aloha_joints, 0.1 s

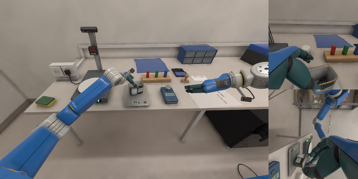R joints 23 96 -22 109 155 -52 -127, 519 -275 402, 66 38 -65, -39 91 14, 32, tips 15 24 124, 21 70 125, 4 70 125. L joints 49 29 -35 96 29 -67 87, 690 4 316, 22 -63 -74, -94 -34 0, 96, tips 15 10 124, 21 -103 125, 4 -104 125. Torso joints 435. Base. Head 0 40. Camera 138 -1 714, 77 1 -64, 1 -100 0
[0.861, 0.512, -0.604, 1.672, 0.514, -1.172, 1.516, 1.00, 0.015, 0.010, 0.124, 0.021, -0.103, 0.125, 0.004, -0.104, 0.125, 0.403, 1.673, -0.375, 1.897, 2.698, -0.908, -2.216, 0.33, 0.015, 0.024, 0.124, 0.021, 0.070, 0.125, 0.004, 0.070, 0.125, 0.435, 0.000, 0.000, 0.000, 0.007, 0.693]

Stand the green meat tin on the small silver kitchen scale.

[0.908, 0.550, -0.550, 1.722, 0.584, -1.259, 1.500, 1.00, 0.015, 0.011, 0.123, 0.021, -0.103, 0.125, 0.004, -0.104, 0.125, 0.403, 1.674, -0.375, 1.898, 2.699, -0.907, -2.216, 0.33, 0.015, 0.023, 0.124, 0.021, 0.070, 0.125, 0.004, 0.071, 0.125, 0.435, 0.000, 0.000, 0.000, 0.007, 0.693]
